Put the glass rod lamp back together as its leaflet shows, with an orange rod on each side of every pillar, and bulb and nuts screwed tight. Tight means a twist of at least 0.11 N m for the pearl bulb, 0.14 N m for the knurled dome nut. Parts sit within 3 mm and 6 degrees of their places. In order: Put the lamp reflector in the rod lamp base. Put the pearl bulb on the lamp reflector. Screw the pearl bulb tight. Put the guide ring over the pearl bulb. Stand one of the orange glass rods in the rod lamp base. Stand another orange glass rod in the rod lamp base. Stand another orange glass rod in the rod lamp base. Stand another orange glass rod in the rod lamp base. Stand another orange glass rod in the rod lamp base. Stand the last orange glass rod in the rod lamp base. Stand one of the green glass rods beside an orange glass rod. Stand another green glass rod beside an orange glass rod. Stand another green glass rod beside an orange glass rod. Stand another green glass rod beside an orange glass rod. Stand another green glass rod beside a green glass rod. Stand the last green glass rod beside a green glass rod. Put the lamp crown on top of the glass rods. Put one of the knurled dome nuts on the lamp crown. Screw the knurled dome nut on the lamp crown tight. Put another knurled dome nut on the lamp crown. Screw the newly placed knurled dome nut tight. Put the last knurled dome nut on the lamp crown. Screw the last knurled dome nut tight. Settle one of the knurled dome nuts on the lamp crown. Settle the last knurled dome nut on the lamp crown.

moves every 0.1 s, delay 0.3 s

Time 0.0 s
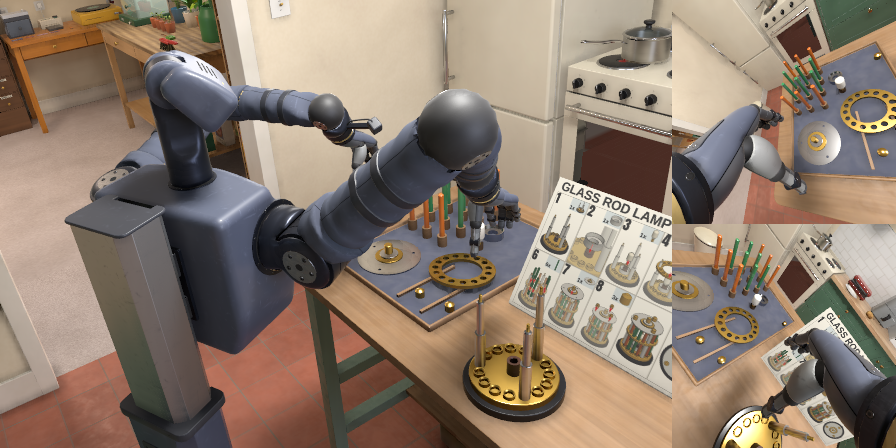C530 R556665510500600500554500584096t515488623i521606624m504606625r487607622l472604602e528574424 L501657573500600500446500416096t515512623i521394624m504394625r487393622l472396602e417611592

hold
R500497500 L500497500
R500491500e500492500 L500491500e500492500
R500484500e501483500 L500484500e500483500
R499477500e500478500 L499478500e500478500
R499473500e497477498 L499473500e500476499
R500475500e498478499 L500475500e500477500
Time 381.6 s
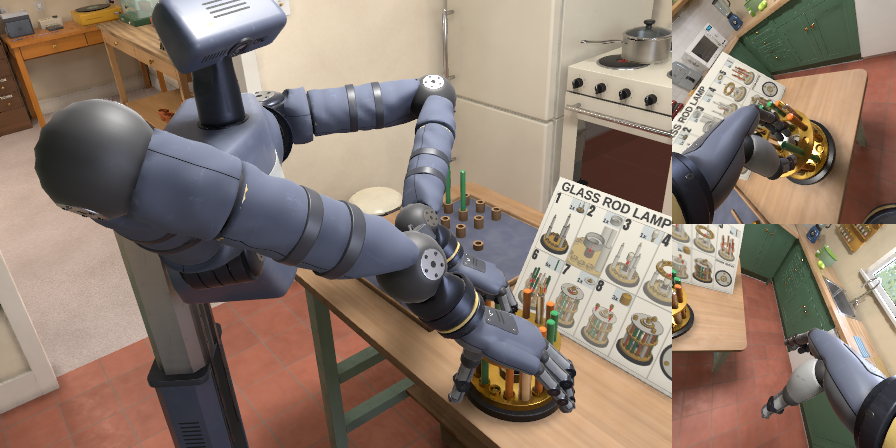C530 R534640384500600500600500496096t515488623i521606624m504606625r487607622l472604602e446548364 L546682465504600499402504520030t515476624i523431625m507430625r490460564l479460556e536605544

L499497500t500501500i500499500m500499500
L499490500l500500501
L499484501
L500481500
L500479500
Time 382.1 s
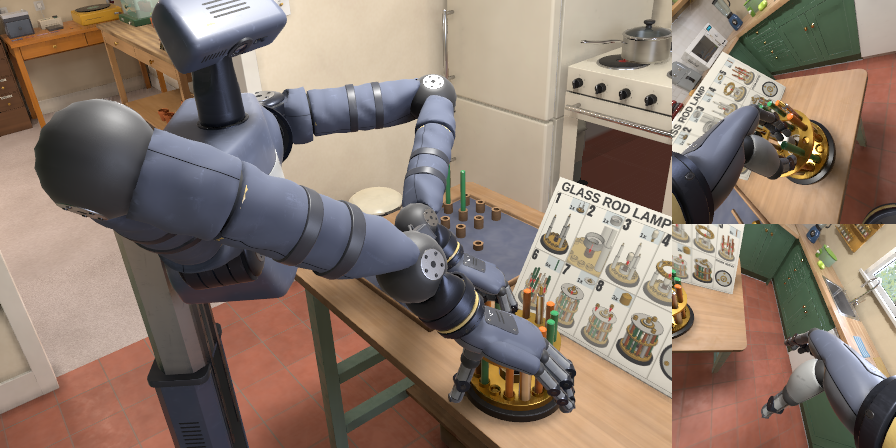C530 R534640384500600500600500496096t515488623i521606624m504606625r487607622l472604602e446548364 L546681465504600499402504520031t515476624i523430625m507430625r490460566l478460559e536604544

L500477501
L501478505500499500500
L502480512500498500500
L504485520500497500500
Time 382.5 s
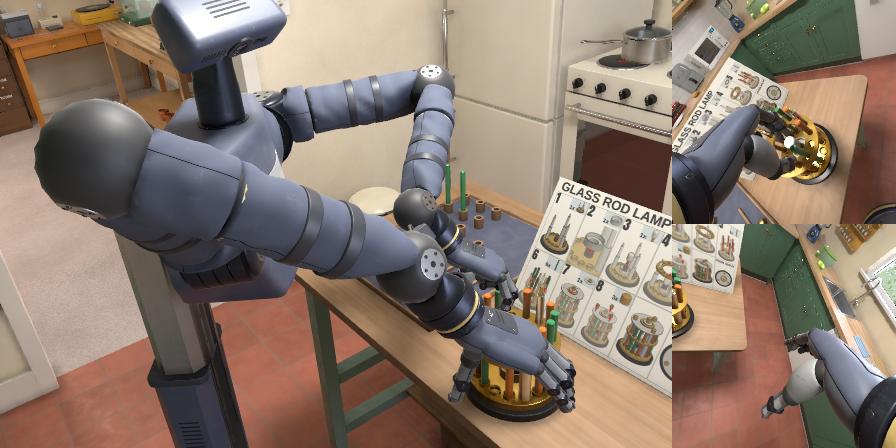C530 R534640384500600500600500496096t515488623i521606624m504606625r487607622l472604602e446548364 L546672465504600499402504520032t515476624i523430625m507429625r490460566l478460559e536598546

L504494526500496500500
L506500533500494500500
L507502539500493501500
L508501544500493501500
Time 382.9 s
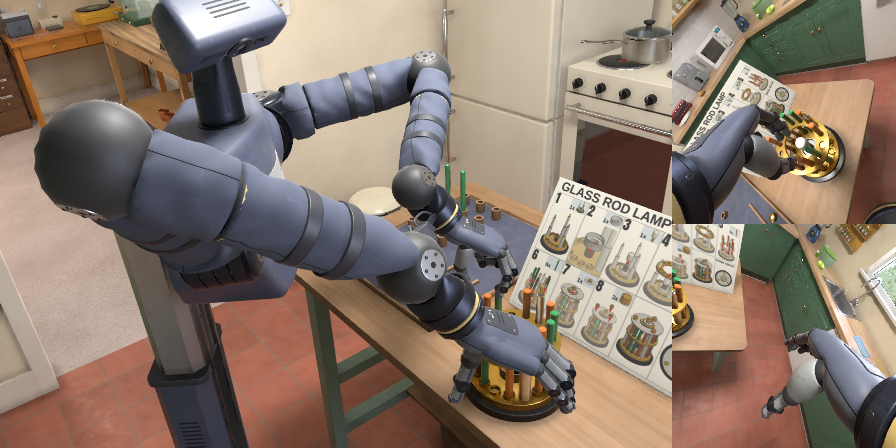C530 R534640384500600500600500496096t515488623i521606624m504606625r487607622l472604602e446548364 L547665471504600499402504517032t515476624i523430625m507429625r490460566l478460559e534594554

L508499546500493500500
L508500547501493500500
L507502546501492501500
L506503546500492501500
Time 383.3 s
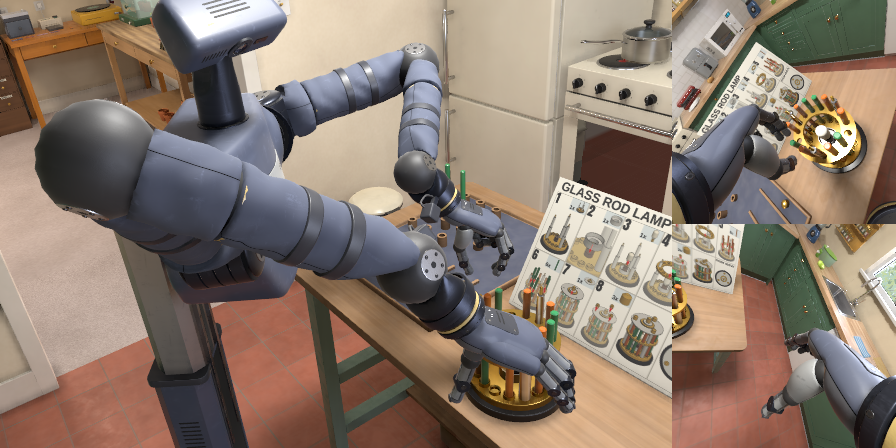C530 R534640384500600500600500496096t515488623i521606624m504606625r487607622l472604602e446548364 L549665489504600499400504507032t515476624i523430625m507429625r490460566l478460559e528594571

L506503547500492500500
L506502547500493500500
L506502547500493500500e470500533
L507502546501492500500
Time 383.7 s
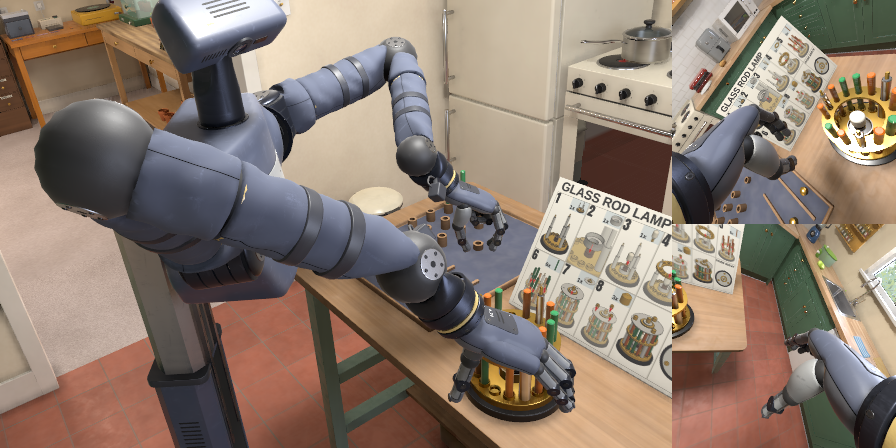C530 R534640384500600500600500496096t515488623i521606624m504606625r487607622l472604602e446548364 L552666509503600500400503495032t515476624i523430625m507429625r490460566l478460559e518595588

L508504546501492500500
L507505547500492501500
L506503548500492501500
L506502548500492500500
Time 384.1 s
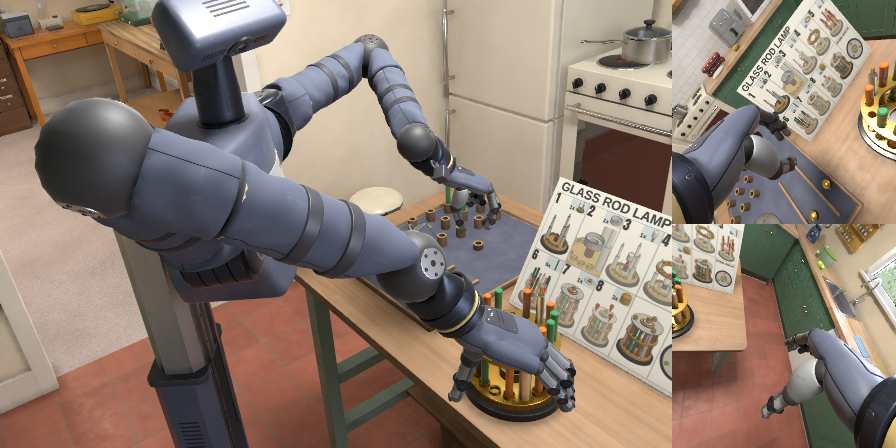C530 R534640384500600500600500496096t515488623i521606624m504606625r487607622l472604602e446547364 L554667530503600501401503484032t515476624i523430625m507429625r490460566l478460559e504596601

L505502547500493500500
L505502546500493500500
L506502547500492500500
L508503547500492500500
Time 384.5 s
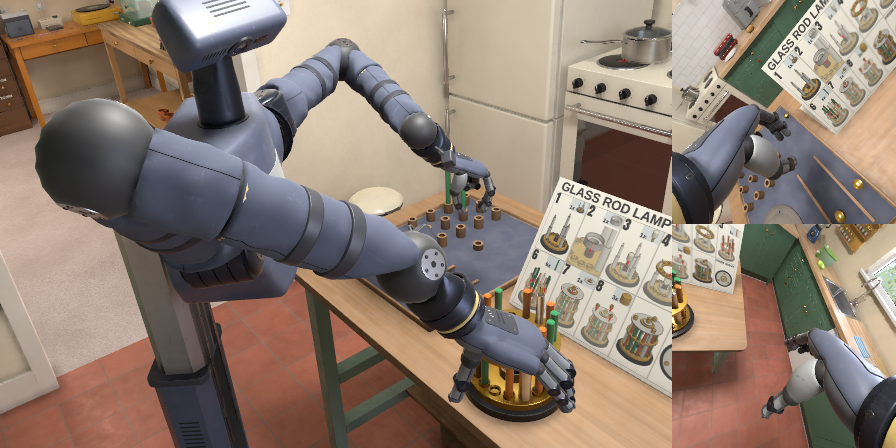C530 R534640384500600500600500496096t515488623i521606624m504606625r487607622l472604602e446547364 L557668551502600500404502472032t515476624i523430625m507429625r490460566l478460559e488599611

L509504548500492500500
L509503547500492500500
L508502546500492500500
L508501545501493500500
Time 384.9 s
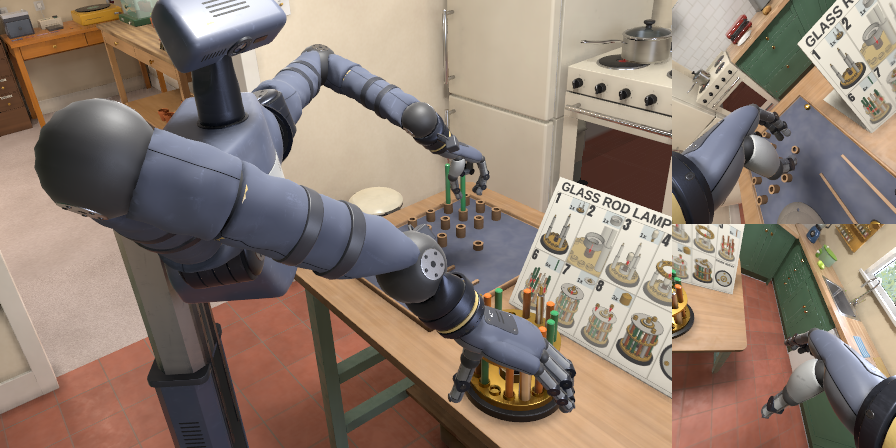C530 R534640384500600500600500496096t515488623i521606624m504606625r487607622l472604602e446547364 L559669569502600500407502463032t515476624i523430625m507429625r490460566l478460559e478602615

L507502545501493500500
L507502546500492500500
L506503547500492500500
L506504545500493500500
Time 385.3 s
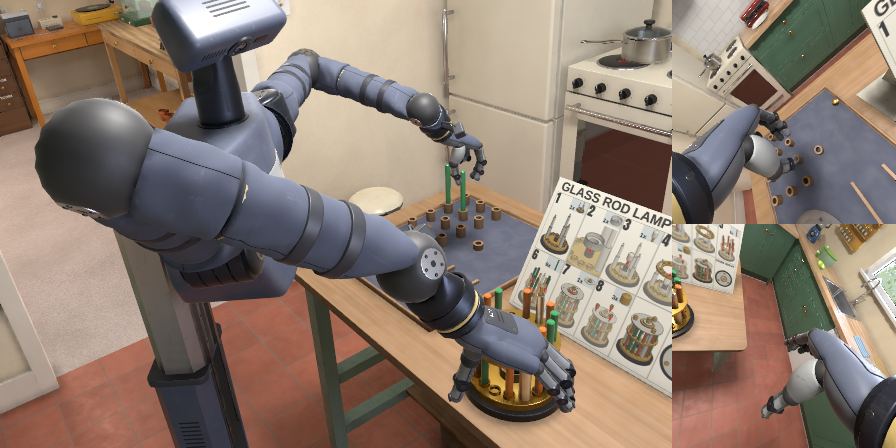C530 R534640384500600500600500496096t515488623i521606624m504606625r487607622l472604602e446547364 L562671592501600501413501451032t515476624i523430625m507429625r490460566l478460559e470604617

L507503543500493500500
L507502540500493500500
L506503535500494500500
L504509529500495500500
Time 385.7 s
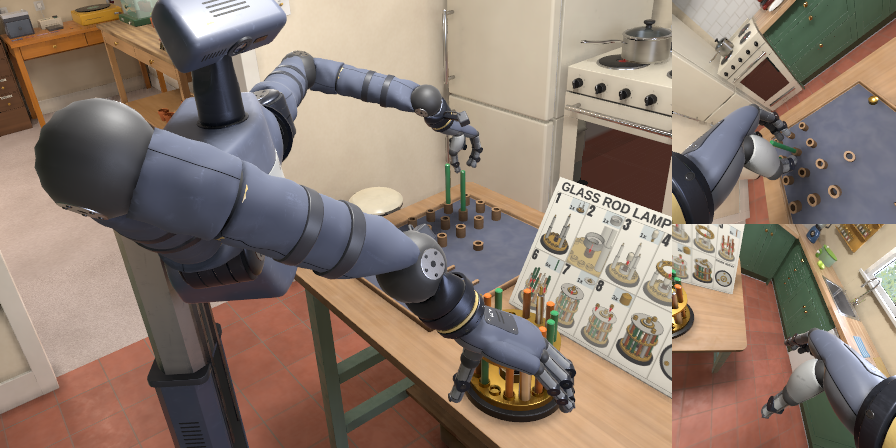C530 R534640384500600500600500496096t515488623i521606624m504606625r487607622l472604602e446547364 L564672612501600500419501442032t515476624i523430625m507429625r490460566l478460559e468605618

L503518522501496500500
L501524514
L501525507
L501521502
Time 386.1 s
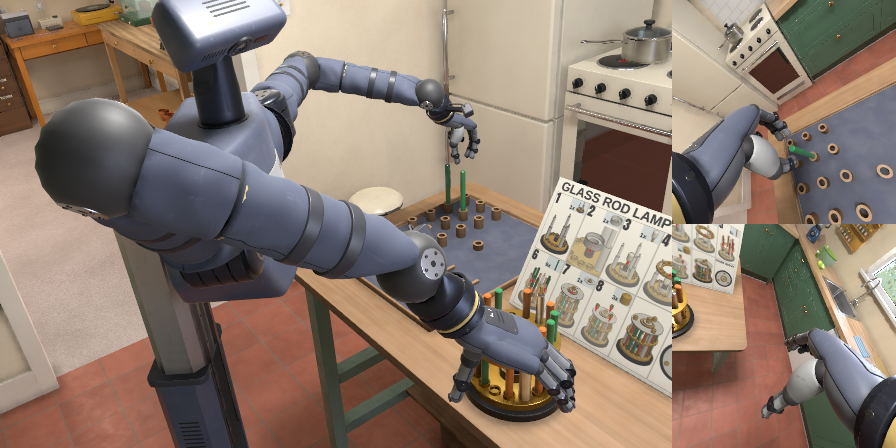C530 R534640384500600500600500496096t515488623i521606624m504606625r487607622l472604602e446547364 L566675627500600500424500435032t515476624i523430625m507429625r490460566l478460559e470605617

L500516500
L499510500500499500500
hold
hold
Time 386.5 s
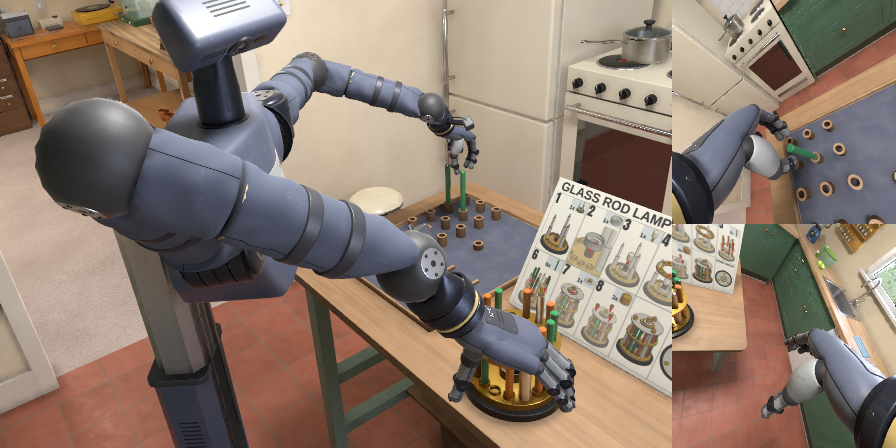C530 R534640384500600500600500496096t515488623i521606624m504606625r487607622l472604602e446547364 L567685629500600500425500434032t515476624i523430625m507429625r490460566l478460559e473606616

hold
L500500500
hold
hold
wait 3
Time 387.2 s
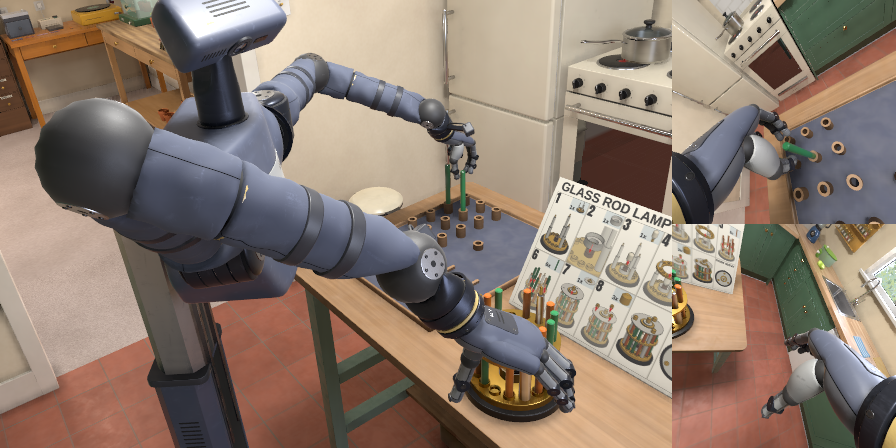C530 R534640384500600500600500496096t515488623i521606624m504606625r487607622l472604602e446547364 L566687629500600500425500434032t515476624i523430625m507429625r490460566l478460559e474606616

L501500499
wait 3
L500499500t500496500i500505500m500505500
hold
Lt500496500i500505500m500505500
L500500500t500496500i500505500m500505500
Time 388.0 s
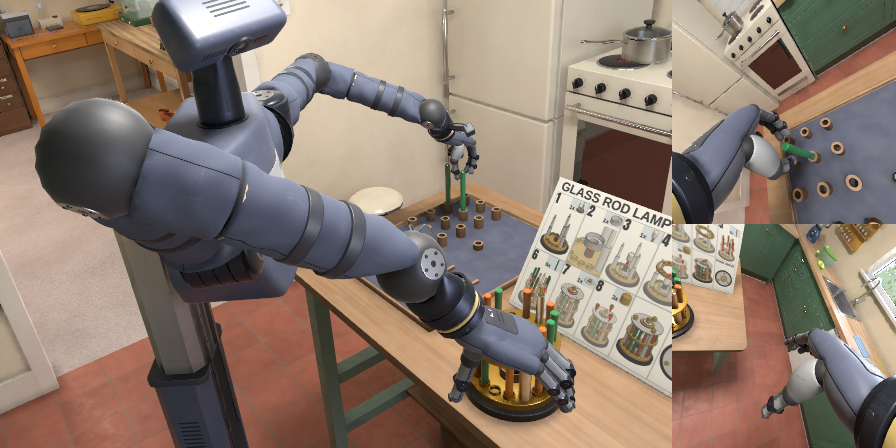C530 R534640384500600500600500496096t515488623i521606624m504606625r487607622l472604602e446547364 L567687629500600500425500434031t515476624i523430625m507430625r490460566l478460559e474606616

Li500505500m500505500
Lt500497500i500505500m500505500
Lt500497500i500505500m500506500
Lt500496500i500505500m500506500
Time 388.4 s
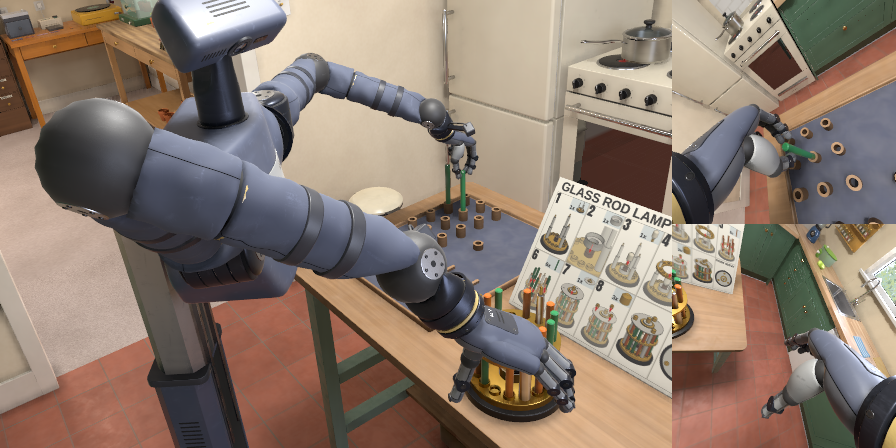C530 R534640384500600500600500496096t515488623i521606624m504606625r487607622l472604602e446547364 L567687629500600500425500434018t515471624i523437625m507437626r490460566l478460559e474606616

Li500505500m500506500
Lt500496500i500505500m500506500
Lt500501500i500506500m500501499
Lt500498500i500502500m499502499
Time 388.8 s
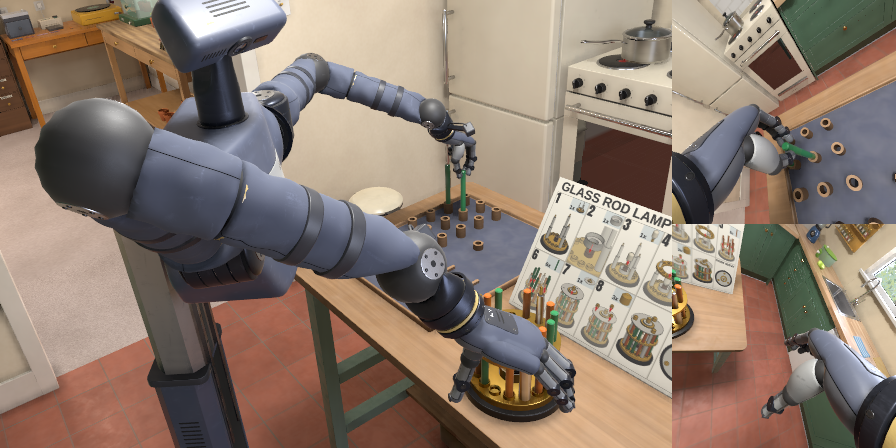C530 R534640384500600500600500496096t515488623i521606624m504606625r487607622l472604602e446547364 L567687629500600500425500434009t515468624i524443626m507444626r490460566l478460559e474606616

Lt501493498i499502499m499504498r500500499
Lt501487497i499503498m499506498r500500497l501500497
Lt501489497i499503498m500505498
Li499505498m500505498r500500497
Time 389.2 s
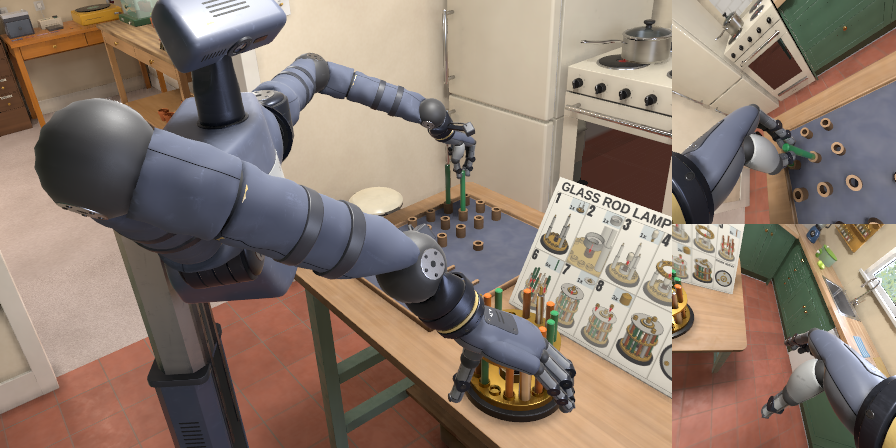C530 R534640384500600500600500496096t515488623i521606624m504606625r487607622l472604602e446547364 L567687629500600500425500434008t515468625i524446626m506445626r490460566l478460559e474606616

Lr500500497l501500498
Ll500500498
Lr500500497l500500498
L500497500r500500497l500500498
L499490500
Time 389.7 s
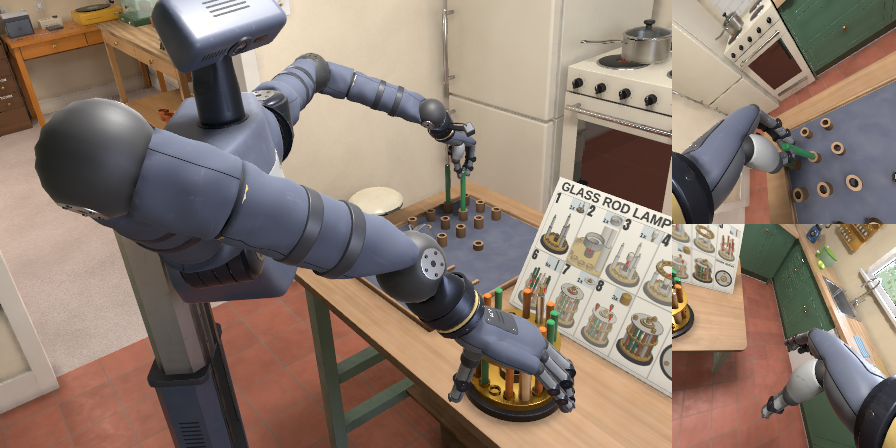C530 R534640384500600500600500496096t515488623i521606624m504606625r487607622l472604602e446547364 L567687629500600500425500434006t515466624i524446625m506446626r490460561l479460555e474606616

L499484500r500499497l500499498
L499480500
L500478500
L501477499t500490497r499499499l500499499
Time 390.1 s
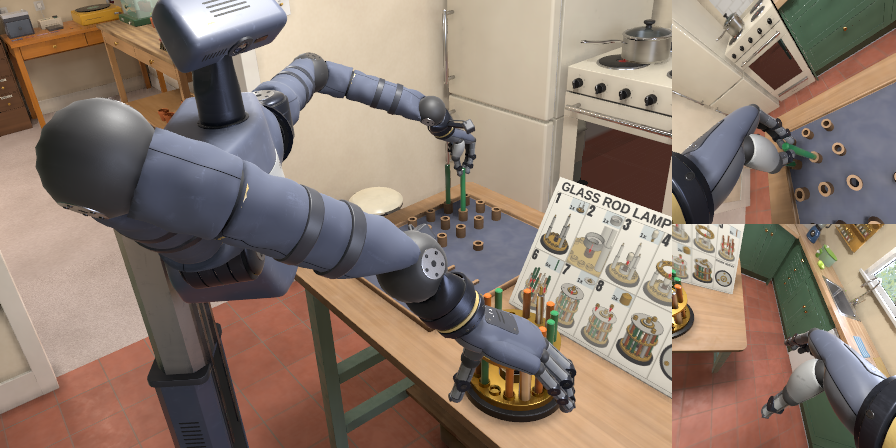C530 R534640384500600500600500496096t515488623i521606624m504606625r487607622l472604602e446547364 L567683629500600500425500434006t515466624i524446625m506445626r490460559l479460553e473606617

L499478496
L498478491t500489496m499507497r500499499l500499499
L497481484t500487496i499506498r500499499
L497485477t500491497i499504498m500506497
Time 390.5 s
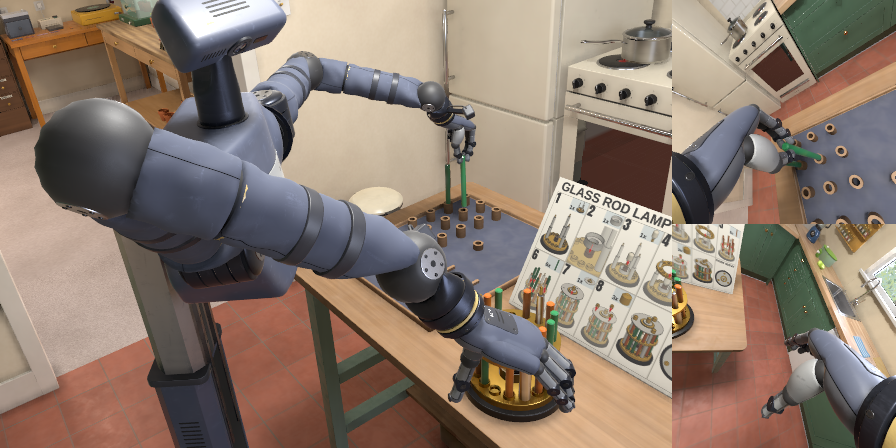C530 R534640384500600500600500496096t515488623i521606624m504606625r487607622l472604602e446547364 L567674629500600500425500434006t515466624i524446625m506445626r490459557l478459552e470605617

L496489470r500499499
L496490464
L495490459500499500500i499504499
L494488455
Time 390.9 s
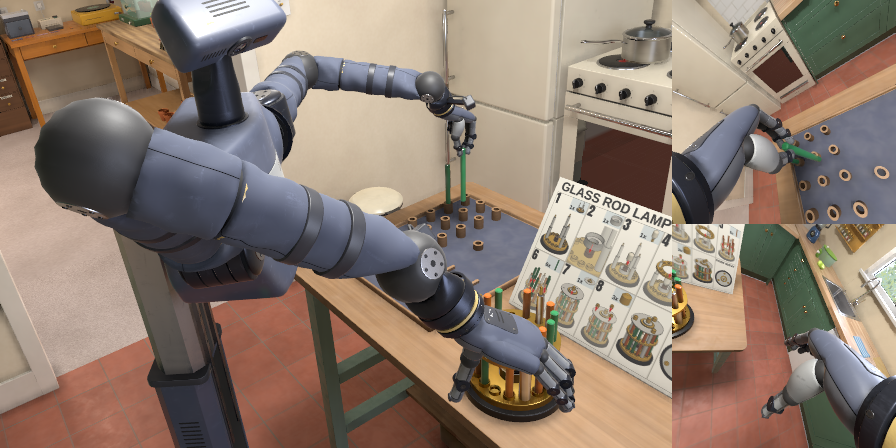C530 R534640384500600500600500496096t515488623i521606624m504606625r487607622l472604602e446547364 L566668621500600500425501434005t515466624i524446625m506446626r490458556l478458551e468605618

L493487454t500488497i499505499
L492488454500500500500t500487496m499507497e513493497
Re498502502 L493489455t500486496i499506498
L495488454500500500500e522490493
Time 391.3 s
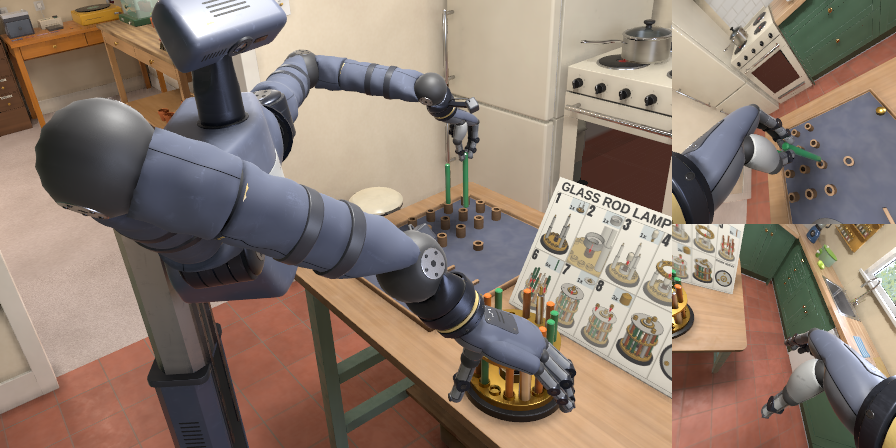C530 R534640384500600500600500496096t515488623i521606624m504606625r487607622l472604602e446547364 L563662600501600501426501433006t515466624i524446625m507446626r490457556l478458551e471604617

Re498502502 L496488455m499508496
L498488456500499500500t501487496e528484488
L495491456
L495487456
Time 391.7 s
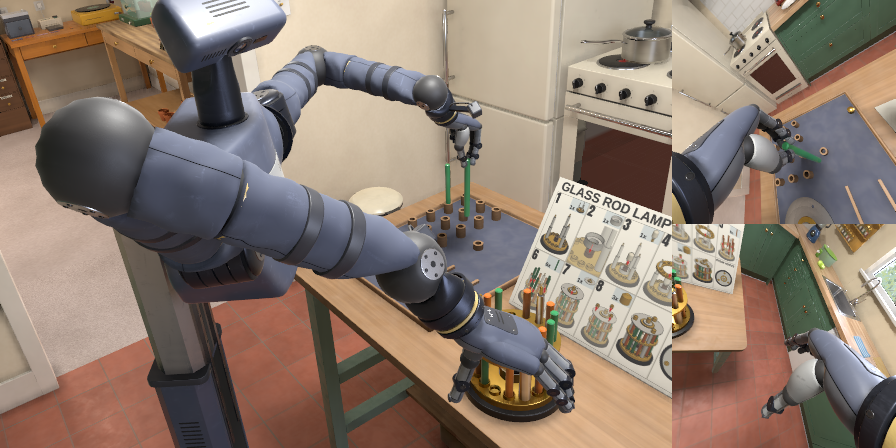C530 R534640384500600500600500496096t515488623i521606624m504606625r487607622l472604602e446547364 L561657580502600501426502433005t515466624i524446626m506445626r490457556l478458551e480601615

L494490455
L495490454
L496489454500499500500
L494490454
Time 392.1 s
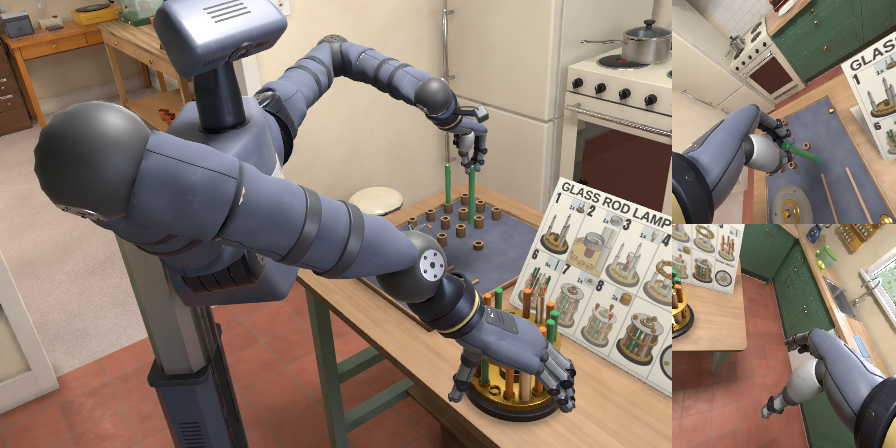C530 R534640384500600500600500496096t515488623i521606624m504606625r487607622l472604602e446548365 L560652561502600501427502432005t515466624i524446626m506445626r490457556l478458551e493595608

L494489454
L496488455
L496487455e530483463
L493487453500500500500e526471457
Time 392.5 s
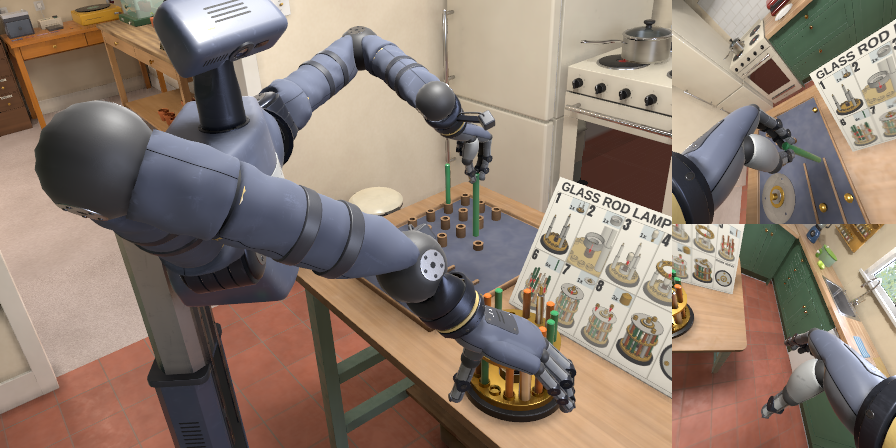C530 R534640384500600500600500496096t515488623i521606624m504606625r487607622l472604602e446548365 L558648540502600501427502431005t515466624i524446626m506445626r490457556l478458551e508589596

L492487452500499500500e520463452
L493488453e516470451
L493488453e511472451
L492491454500500500500
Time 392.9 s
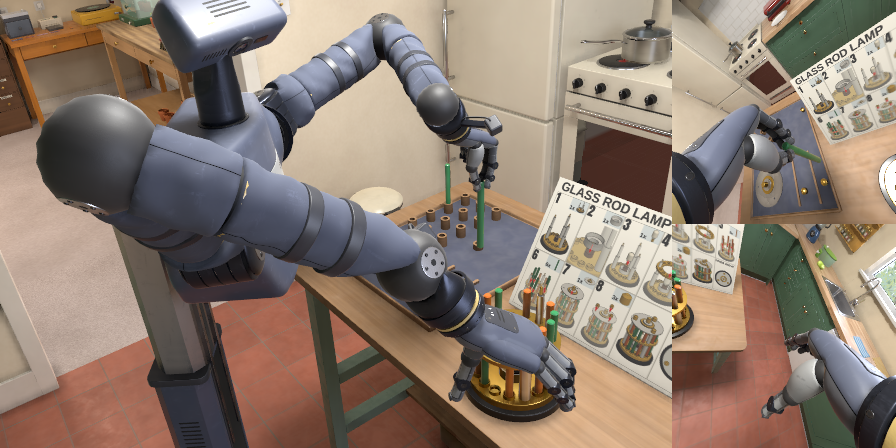C530 R534640384500600500600500496096t515488623i521606624m504606625r487607622l472604602e446547365 L556643523502600502428503431005t515466624i524446626m506445626r490457556l478458551e518582584

L492493455e507481451
L494496454500500500500e503481449
L495497452i498507497
L495498451500499500500
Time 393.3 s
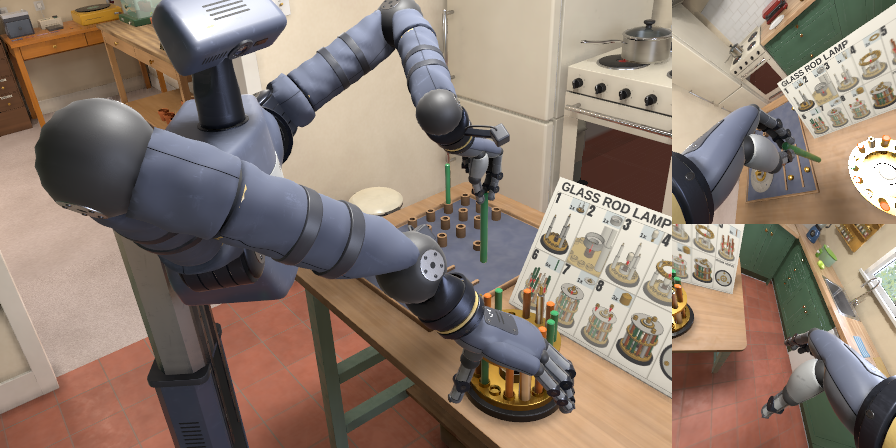C530 R534640384500600500600500496096t515488623i521606624m504606625r487607622l472604602e446547365 L553638500502600502428503430005t515466624i524446626m506445626r490457556l478458551e525568557

L495498453
L495497456
L496499461e504514465
L496501467500500499500e508525472
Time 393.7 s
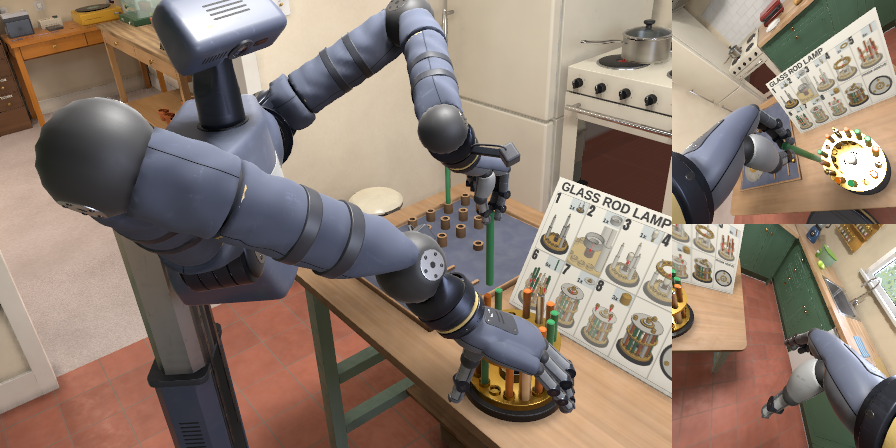C530 R534640384500600500600500496096t515488623i521606624m504606625r487607622l472604602e446547365 L552637481502600503429504429004t515466624i524447625m506446626r490457556l478458551e526566540

L497507474e509529477
L498515480t501489497i498505498m500507497e506526481
L499522487t501491497m500506497e505524487
L499526495i498504498e507526494
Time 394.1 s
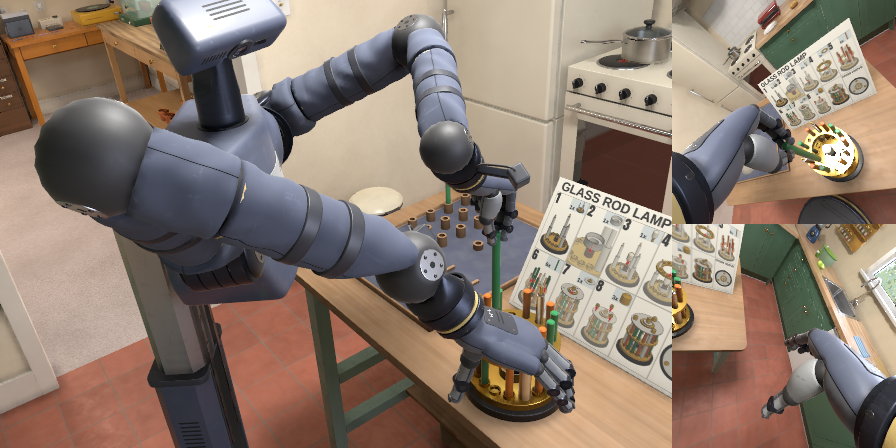C530 R534640384500600500600500496096t515488623i521606624m504606625r487607622l472604602e446547365 L550638465502600503429504429004t515466624i524447625m506446626r490457556l478458551e529572524

L499527499
L498527500e506524498
Re499503498 L498524500e505526499
L499518500
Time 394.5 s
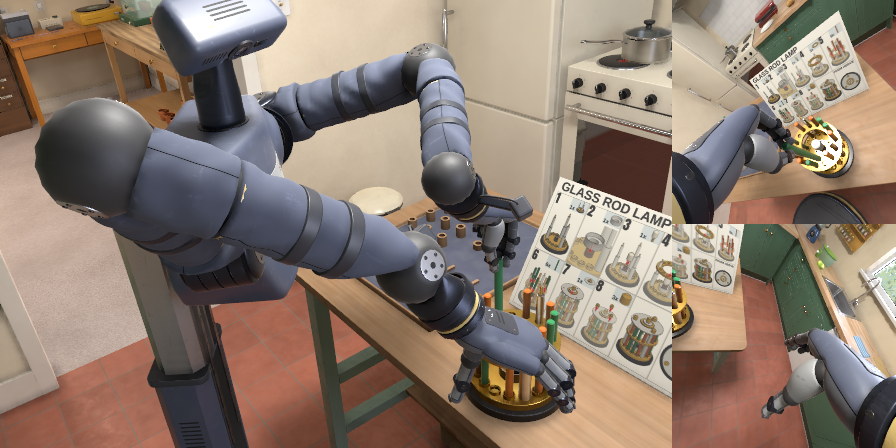C530 R534640384500600500600500496096t515488623i521606624m504606625r487607622l472604602e446547365 L550649460503600503429504429005t515466624i523446625m506446626r490457556l478458551e532585518

L500510500e502513501
L500503500
hold
hold
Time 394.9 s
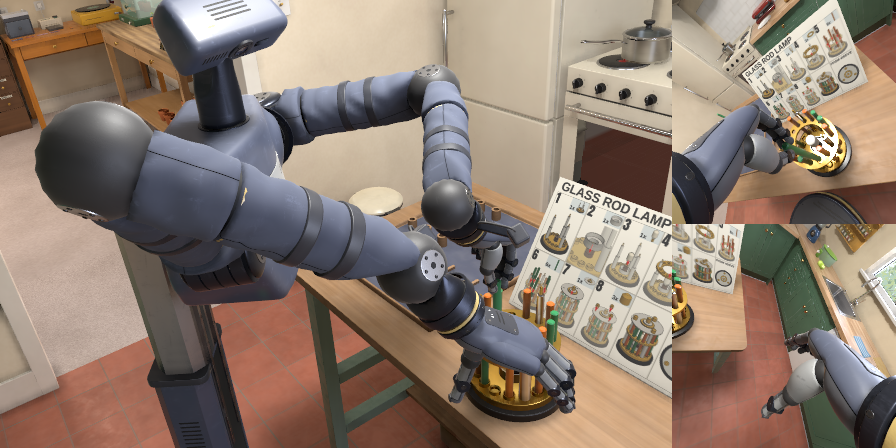C530 R534640384500600500600500496096t515488623i521606624m504606625r487607622l472604602e446548364 L549657460503600503429504429005t515466624i523446625m506446626r490457556l478458551e534594518

hold
hold
hold
hold
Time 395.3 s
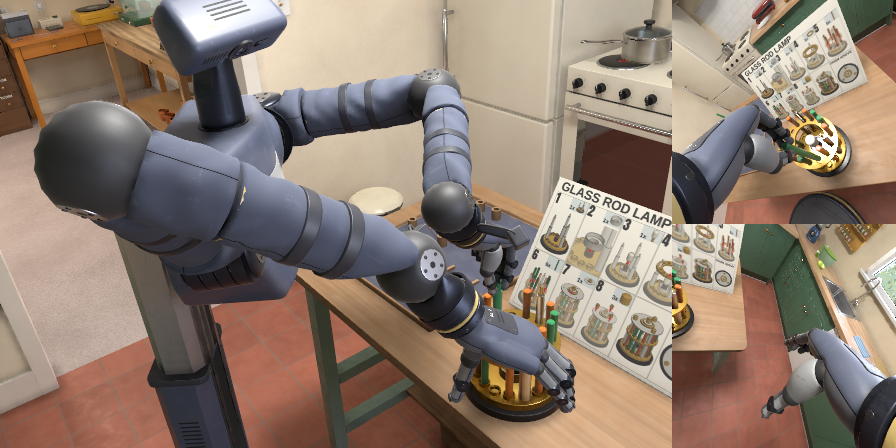C530 R534640384500600500600500496096t515488623i521606624m504606625r487607622l472604602e446548364 L549657460503600503429504429005t515466624i523446625m506446626r490457556l478458551e534595518

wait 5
Lt499491498m500505498
L499500501
hold
hold
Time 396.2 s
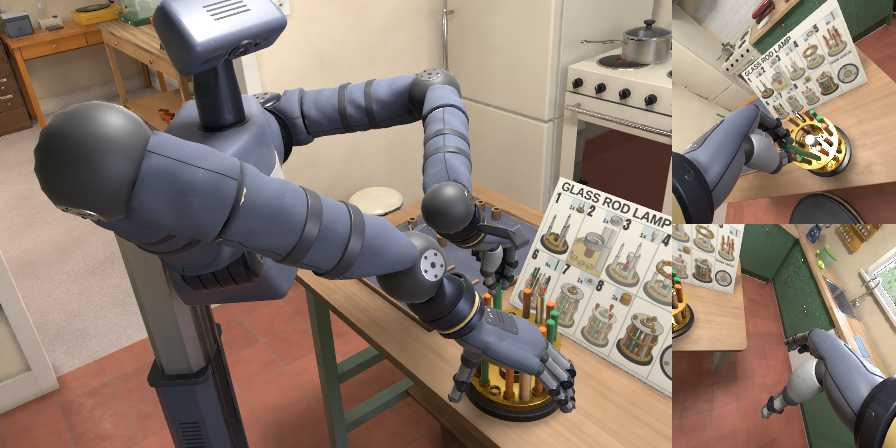C530 R534640384500600500600500496096t515488623i521606624m504606625r487607622l472604602e446548364 L549657460503600503429504429005t515466624i523446625m506446626r490457556l478458551e534595518

hold
hold
hold
hold
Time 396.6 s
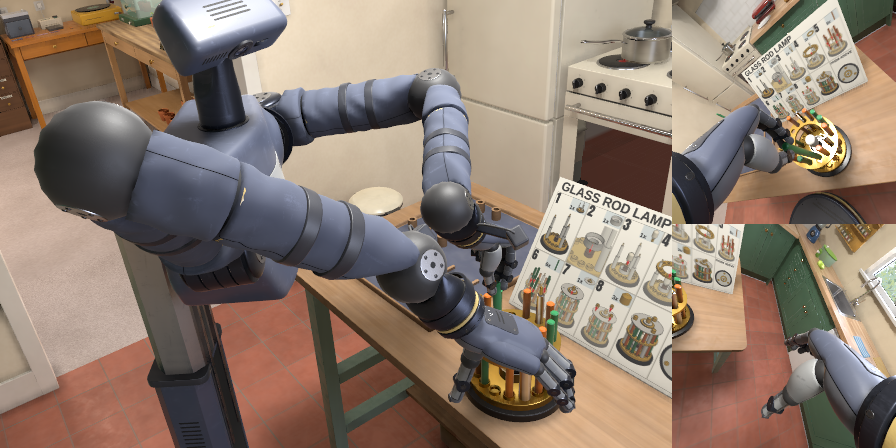C530 R534640384500600500600500496096t515488623i521606624m504606625r487607622l472604602e446548364 L549657460503600503429504429005t514466625i523446625m507445626r490457556l478458551e534595518

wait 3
Lt500490497i499504499m499506497
hold
hold
L500500500500499500500
L501500500500499501500
L501501500
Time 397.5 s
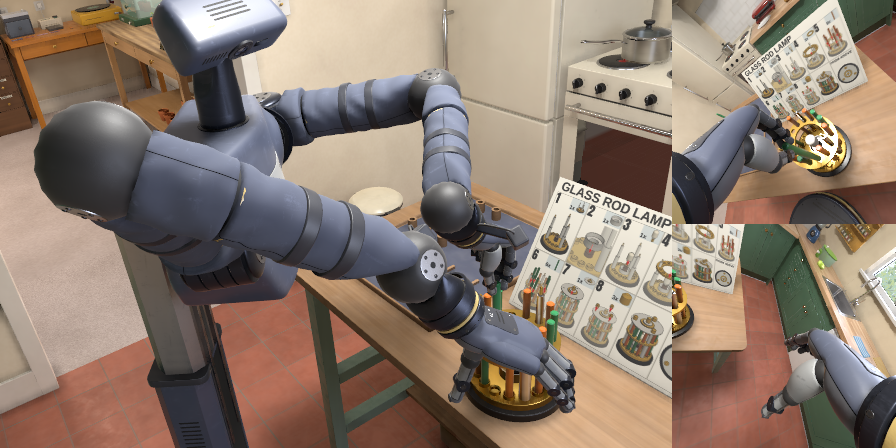C530 R534640384500600500600500496096t515488623i521606624m504606625r487607622l472604602e446548364 L549657460503600503429504429005t514466624i523446625m506446626r490457556l478458551e534595518

L500501500500499501500
L500500500501499501500
hold
L500500500500499501500
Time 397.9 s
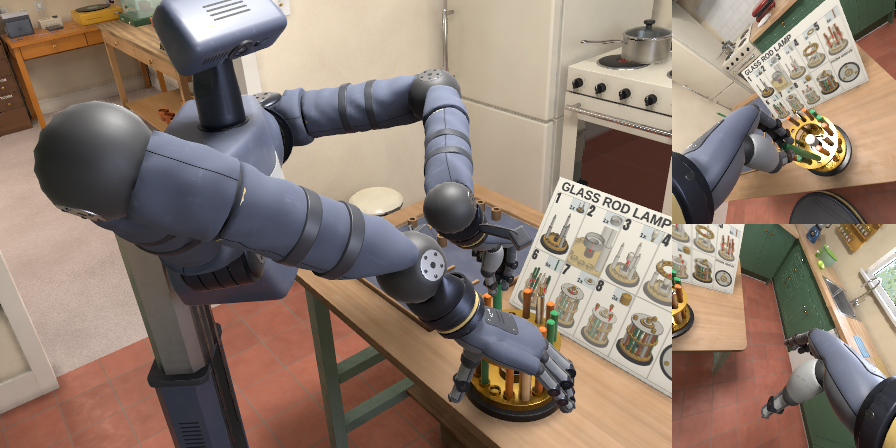C530 R534640384500600500600500496096t515488623i521606624m504606625r487607622l472604602e446548364 L550658460501600503430503428005t514466624i523446625m506446626r490457556l478458551e534595518

L500500500500499501500
L501500501
L501501501500500501500
L500501501500499501500
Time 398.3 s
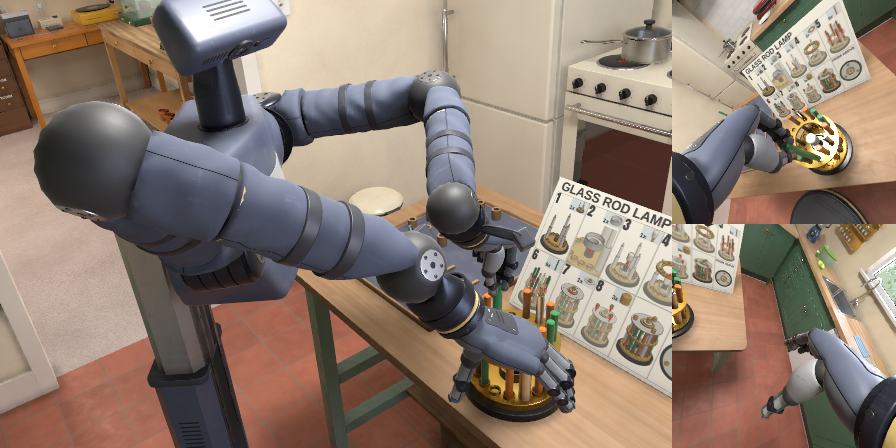C530 R534640384500600500600500496096t515488623i521606624m504606625r487607622l472604602e446548364 L550658460500600504431503428005t514466624i523446625m506446626r490457556l478458551e534595518

L500500500501499501500
hold
L500500500500500501500
L500500500500499501500
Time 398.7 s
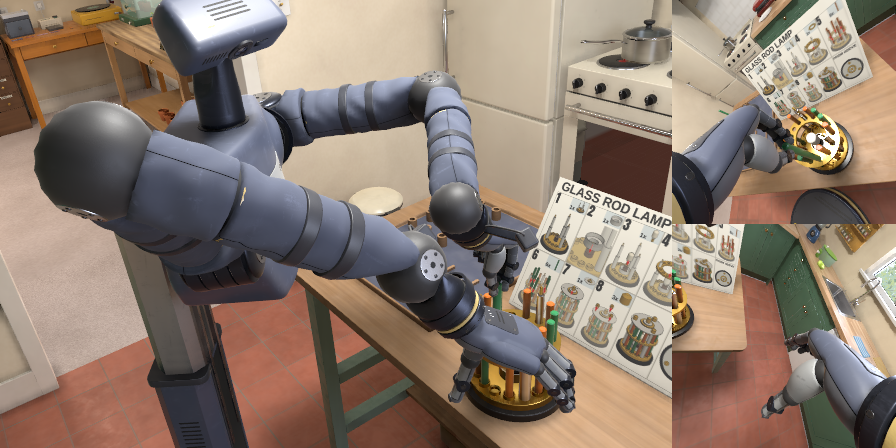C530 R534640384500600500600500496096t515488623i521606624m504606625r487607622l472604602e446548364 L550658460499600504432502427005t514466624i523446625m506446626r490457556l478458551e534596517

L500500500500499501500
hold
hold
L500500501
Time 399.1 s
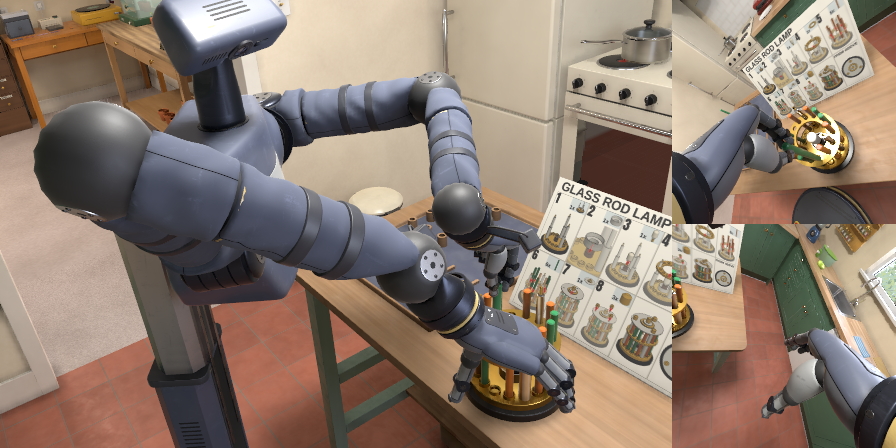C530 R534640384500600500600500496096t515488623i521606624m504606625r487607622l472604602e446548364 L550658460497600505432502426005t514466624i523446625m506446626r490457556l478458551e534596517

hold
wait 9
L499500500500500499500
hold
L499499499500500499500
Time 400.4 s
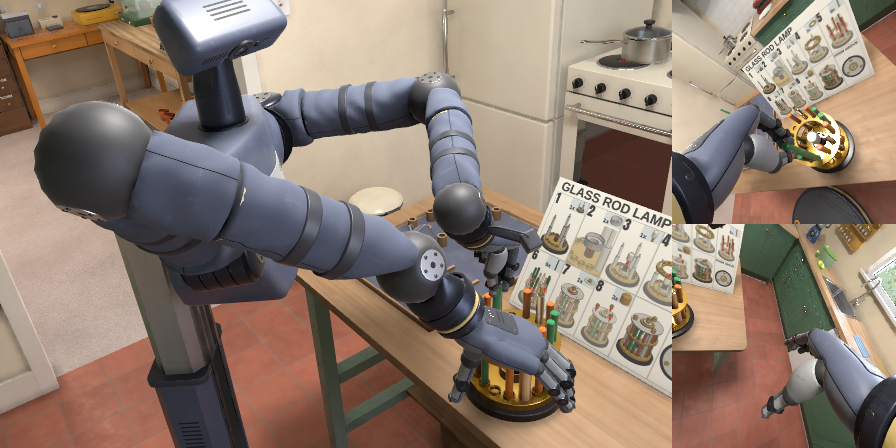C530 R534640384500600500600500496096t515488623i521606624m504606625r487607622l472604602e446548364 L550658460497600505432501426005t514466624i523446625m506446626r490457556l478458551e534596517

L499499499500500499500
L499499500500500499500
L499500501500500499500
L500500501499500499500
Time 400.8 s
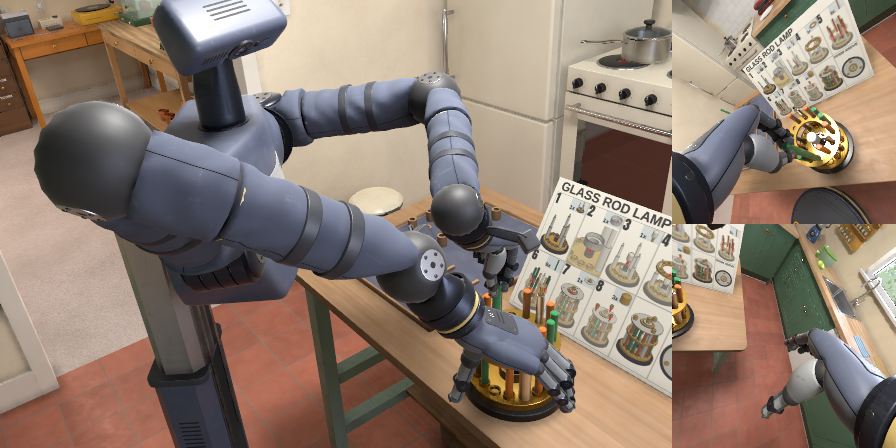C530 R534640384500600500600500496096t515488623i521606624m504606625r487607622l472604602e446548364 L549658459499600505432502426005t514466624i523446625m506446626r490457556l478458551e534596517

hold
hold
hold
hold
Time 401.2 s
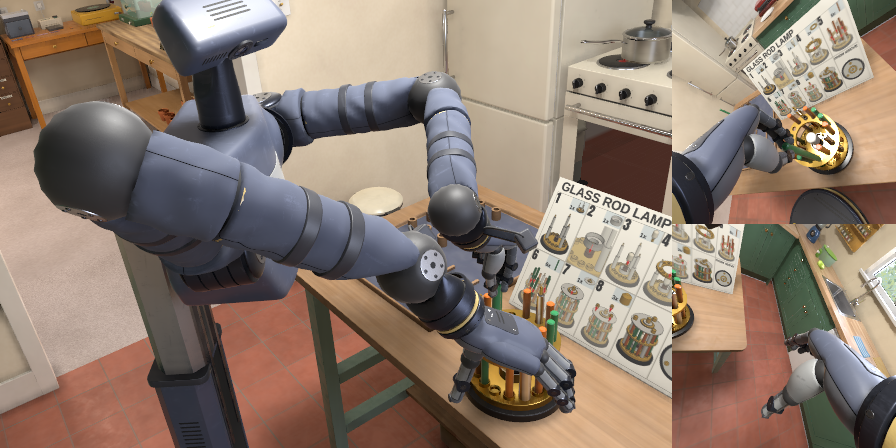C530 R534640384500600500600500496096t515488623i521606624m504606625r487607622l472604602e446548364 L549658460500600504432503426005t514466624i523446625m506446626r490457556l478458551e534596517

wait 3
L499501499
L499503499501501499500
L499504499
L500505500500500500500
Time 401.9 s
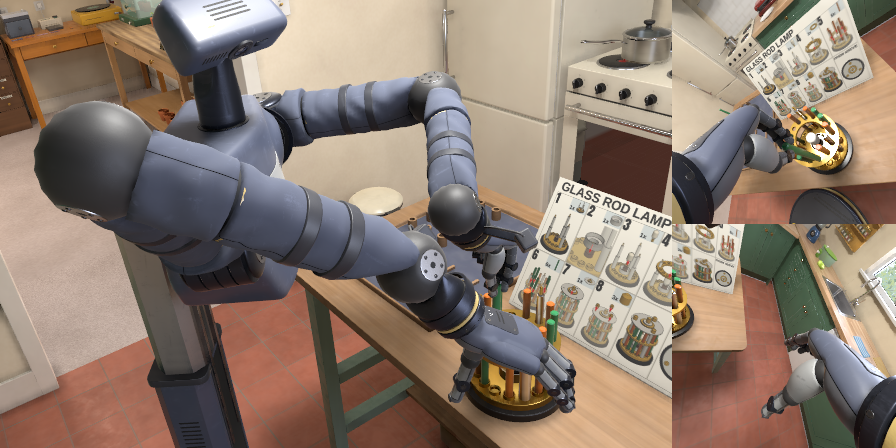C530 R534640384500600500600500496096t515488623i521606624m504606625r487607622l472604602e446548364 L549658459500600504432503426005t514466624i523446625m506446626r490457556l478458551e534596517

L500505501
L500504501
L500504500
L500504499e501509500
